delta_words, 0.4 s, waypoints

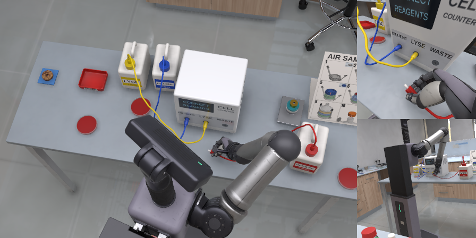R 46 1623 610, -56 81 -14, 16 27 95, 10, tips 14 28 105, 17 50 106, 3 50 105, -10 45 102. Base. Camera 2538, -5 91 42, 100 6 0

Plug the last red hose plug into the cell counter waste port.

R right 10 up 8 away 2 tipnear 10 cw 14 tipleft 10 close 10t500516494i500489496m500495498r500499500 B500500500
